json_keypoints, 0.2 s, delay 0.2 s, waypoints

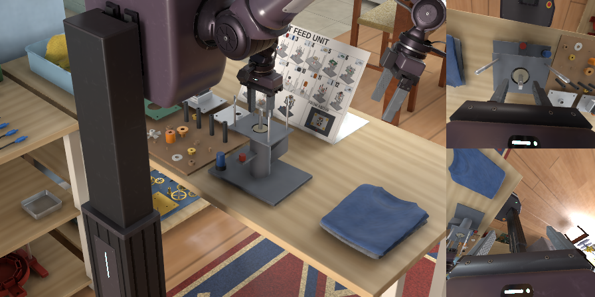R 271 -440 1208, -36 17 -91, -73 -67 16, 110. L 379 -13 981, 0 0 -100, -4 100 0, 50. Base. Camera -842 -1053 1914, 60 58 -55, 69 -72 -1
{"right": {"points": [315.2, -460.5, 1317.9, 318.7, -396.2, 1197.6, 224.3, -483.0, 1218.6]}, "left": {"points": [379.4, -13.4, 1100.7, 377.7, 21.6, 980.7, 380.5, -48.5, 980.7]}, "base": [0.0, 0.0, 0.000]}

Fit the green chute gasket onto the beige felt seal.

{"right": {"points": [314.9, -459.4, 1318.3, 318.2, -395.7, 1197.6, 224.3, -483.0, 1219.0]}, "left": {"points": [390.9, 30.1, 1177.1, 383.9, 60.8, 1057.1, 398.1, -0.7, 1057.1]}, "base": [0.1, 0.4, 0.000]}
